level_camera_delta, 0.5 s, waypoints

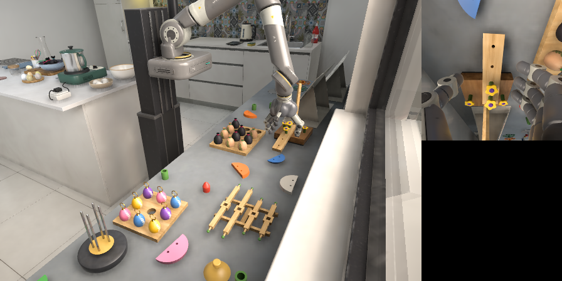R 321 556 1113, 14 95 27, -82 -4 58, 93, tips 0 -64 176, 30 52 178, 0 51 178, -30 51 178. Base. Camera 1451, -2 48 88, 100 3 0

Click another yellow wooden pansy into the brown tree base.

R500535505500500500473t500520500i500492500m500492500r500491500 B500500500
